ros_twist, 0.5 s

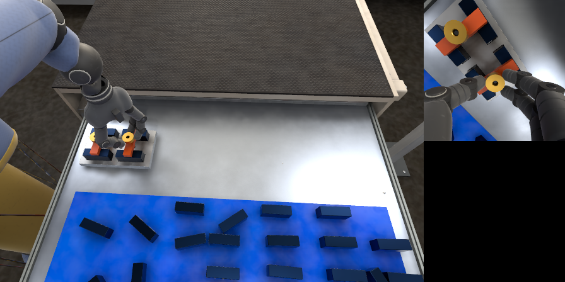R 528 203 86, 1 0 -100, 52 85 1, 25, tips 0 -26 177, 15 22 178, -15 22 178. Base. Camera 848 -98 670, -12 49 -86, 98 20 -3

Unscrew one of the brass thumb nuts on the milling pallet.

twist: {linear: {x: -0.001, y: 0.000, z: 0.001}, angular: {x: -0.01, y: -0.01, z: 1.62}}
gripper: {position: 0.007}
thumb: {thumb_x: 0.000, thumb_y: 0.027, thumb_z: -0.010}
index: {index_x: 0.000, index_y: -0.015, index_z: -0.007}
middle: {middle_x: 0.000, middle_y: -0.017, middle_z: -0.007}
cmd_vel: {linear: {x: 0.000, y: 0.000}, angular: {z: 0.000}}
